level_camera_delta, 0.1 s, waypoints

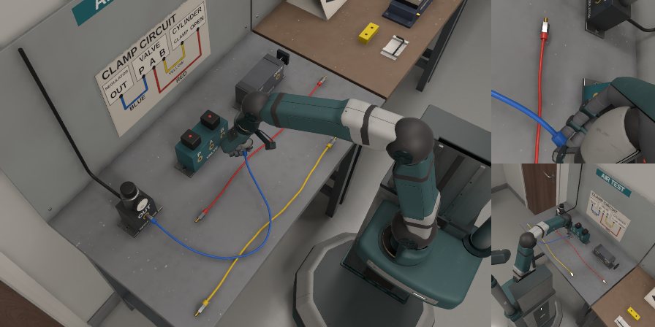R -14 1114 748, 31 90 30, -91 37 -16, 10, tips 16 34 124, 20 59 126, 4 59 125. Base. Camera 1238, -1 85 53, 100 1 0

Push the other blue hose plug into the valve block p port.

R487504496501492497490t502521492i500486495m500493497 B500500500
